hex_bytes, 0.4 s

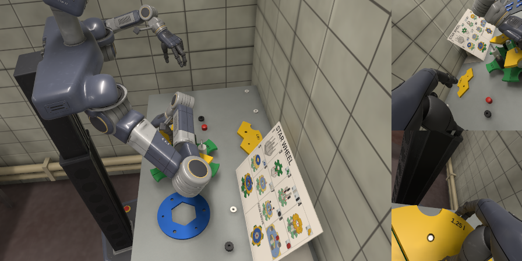R -197 830 828, 1 100 -1, -89 2 46, 77, tips 15 2 125, 24 95 126, 6 95 125, -10 43 56, -19 37 58. L -144 661 1142, 14 98 -15, -70 21 68, 96, tips 15 9 124, 24 -103 125, 7 -103 125, -10 -40 66, -21 -39 60. Base. Camera 974, -5 69 72, 100 7 0

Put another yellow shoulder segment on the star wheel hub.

7FD8038548008008005617EF5D385981991E80C8019118248008008007F480B7FC800800800800800800000800800800800800800800800800800800800800800800800800800
